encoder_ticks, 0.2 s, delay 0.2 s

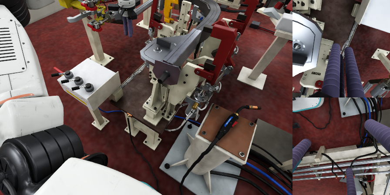R joints 153 73 52 121 70 127 -128, 444 -343 1104, 0 0 -100, 80 60 0, 116. L joints 138 57 38 81 -35 -103 73, 632 500 1034, 2 4 -100, -50 87 2, 12. Torso joints 688. Camera 116 43 1438, 49 34 -80, 57 -82 0
3784,2881,2644,3420,2849,3493,596,116,3623,2692,2477,2965,1652,880,2883,12,688

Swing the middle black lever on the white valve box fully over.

3785,2879,2644,3418,2849,3495,594,116,3712,2850,2419,3044,1545,843,2862,12,687
